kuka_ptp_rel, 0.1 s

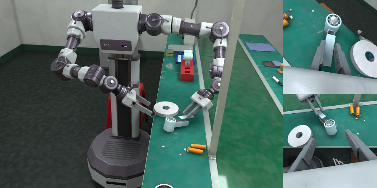R joints 62 4 -69 79 -54 1 -134, 472 234 878, -12 82 -56, 98 18 6, 83. L joints 39 90 -86 95 -1 37 -128, 406 413 807, 48 -68 -55, -82 -58 0, 24. Torso joints 680. Camera 1569 339 1562, -87 -11 -48, -13 99 1

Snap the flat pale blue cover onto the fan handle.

L: PTP_REL {A1 -0.07, A2 -0.70, A3 0.10, A4 -0.12, A5 -0.05, A6 -0.58, A7 -0.03}
L: GRIP(0.0)
